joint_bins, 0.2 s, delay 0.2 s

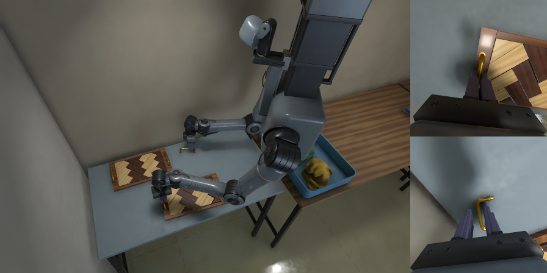R joints 5 0 -13 88 19 -93 -17, 455 -184 37, 0 0 -100, -19 98 0, 28. L joints 16 -1 -7 76 18 -92 106, 524 217 51, 0 0 -100, -89 -45 0, 9. Torso joints 510. Camera 244 831 1305, 8 -66 -75, -99 -16 4

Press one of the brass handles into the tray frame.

128 128 128 128 128 128 128 75 128 128 128 128 128 128 128 16 128
